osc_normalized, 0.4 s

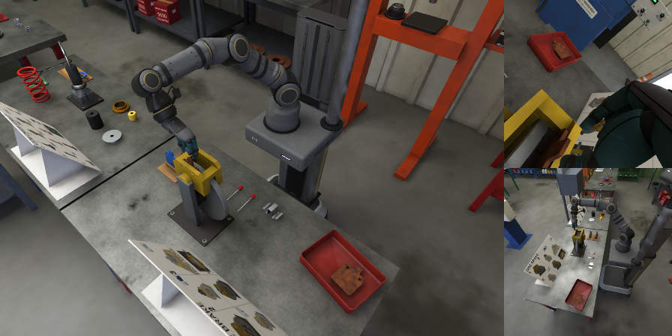R 526 2 332, 0 0 -100, 1 100 0, 20, tips 13 16 104, 13 63 105, 6 36 62. Base. Camera 904 569 987, -51 -44 -74, -65 76 0

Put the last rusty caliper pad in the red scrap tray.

[0.002, 0.000, -0.187, -0.001, 0.000, 0.014, 0.49, 0.000, 0.000, 0.000, 0.000, 0.000, 0.000, 0.000, 0.000, 0.000, 0.000, 0.000, 0.000]
